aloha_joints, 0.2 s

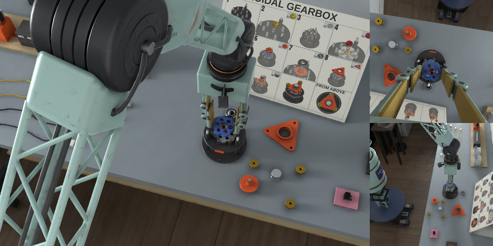R joints 14 41 100 1 38 -15, 796 -182 119, 0 1 -100, -1 100 1, 61. Torso joints 165. Camera 158 -328 1204, 48 19 -86, 29 -96 -6
[0.237, 0.723, 1.754, 0.015, 0.670, -0.254, 0.35, 0.165]

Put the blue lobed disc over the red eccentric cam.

[0.235, 0.730, 1.763, 0.004, 0.647, -0.243, 0.29, 0.165]
